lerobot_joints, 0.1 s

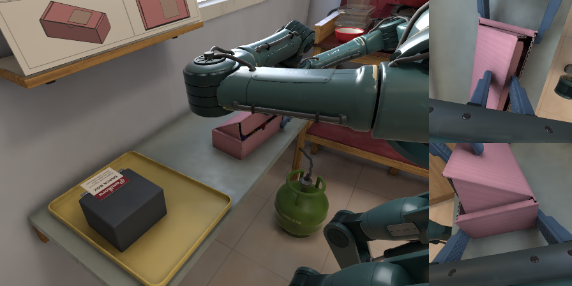R joints 65 48 -93 92 -38 39 -88, 457 -72 21, 2 88 -47, 100 -2 0, 100. L joints 83 18 -88 109 64 -92 1, 432 3 100, 34 0 -94, -94 0 -34, 29. Torso joints 328. Base. Camera 68 621 475, 54 -61 -58, -76 -65 -2
{"right_j1.pos": 65.2, "right_j2.pos": 48.3, "right_j3.pos": -92.7, "right_j4.pos": 91.9, "right_j5.pos": -38.3, "right_j6.pos": 38.7, "right_j7.pos": -87.8, "right_grip.pos": 91, "left_j1.pos": 83.2, "left_j2.pos": 17.7, "left_j3.pos": -88.3, "left_j4.pos": 109.4, "left_j5.pos": 63.8, "left_j6.pos": -92.0, "left_j7.pos": 0.6, "left_grip.pos": 27, "t1.pos": 328.3, "forward.pos": 0.0, "left.pos": 0.0, "turn_left.pos": 0.0}

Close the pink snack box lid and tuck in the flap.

{"right_j1.pos": 65.2, "right_j2.pos": 48.2, "right_j3.pos": -92.7, "right_j4.pos": 91.8, "right_j5.pos": -38.4, "right_j6.pos": 39.4, "right_j7.pos": -88.3, "right_grip.pos": 80, "left_j1.pos": 82.7, "left_j2.pos": 18.3, "left_j3.pos": -89.6, "left_j4.pos": 111.2, "left_j5.pos": 60.7, "left_j6.pos": -91.2, "left_j7.pos": 1.8, "left_grip.pos": 26, "t1.pos": 328.2, "forward.pos": 0.0, "left.pos": 0.0, "turn_left.pos": 0.0}
